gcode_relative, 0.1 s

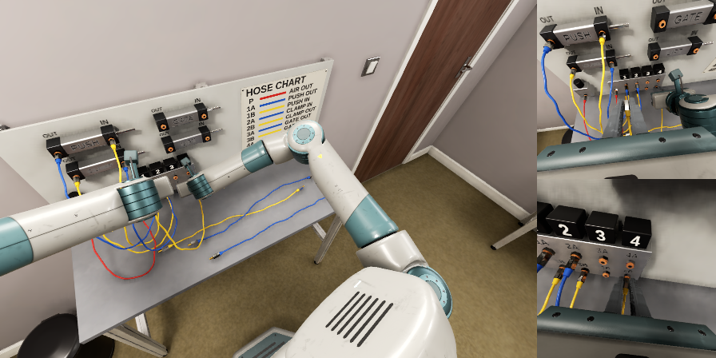R 784 18 89, 69 -1 -72, -1 -100 0, 14. L 641 168 298, 71 -1 -71, -1 -100 0, 14. Base. Camera 112 124 868, 54 -38 -75, -51 -85 6

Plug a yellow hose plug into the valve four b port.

T1 G91 G1 X0.4 Y-0.1 Z0.1 A0.0 B0.0 C0.0 S0.0
T2 G91 G1 X0.0 Y0.0 Z0.0 A0.0 B0.0 C0.0 S0.0
